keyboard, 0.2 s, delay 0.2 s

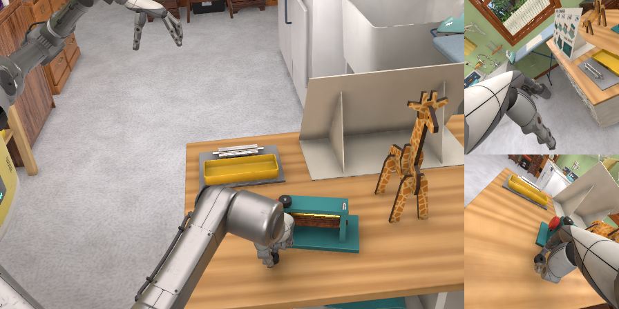R 19 731 712, 0 100 0, 34 0 94, 6, tips 17 41 131, 17 77 134, 7 48 68, -11 47 60. L -256 492 1343, 0 100 0, -98 0 -17, 104, tips 9 10 133, 25 -112 135, 6 -113 135, -11 -113 131. Camera 758, -5 55 83, 100 8 0

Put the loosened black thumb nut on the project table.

R> d2 f5 w1 x6
